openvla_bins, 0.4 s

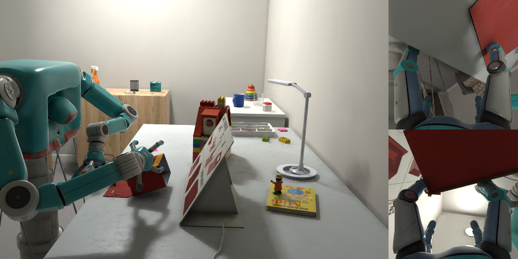R -157 91 1282, 18 -7 98, -71 -70 7, 113, tips 0 -63 123, 63 0 123, 0 63 123, -63 0 123. L -380 202 1388, 1 92 -39, 100 0 4, 126, tips 0 79 120, 78 0 120, 0 -79 120, -79 0 120. Base. Camera 538, 2 -97 -23

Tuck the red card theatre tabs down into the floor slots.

124 126 127 127 129 122 223 128 128 128 128 128 128 128 128 128 128 128 128 128 128 128 128 128 128 255 128 128 128 128 128 128 128 128 128 128 128 128 128 128 128
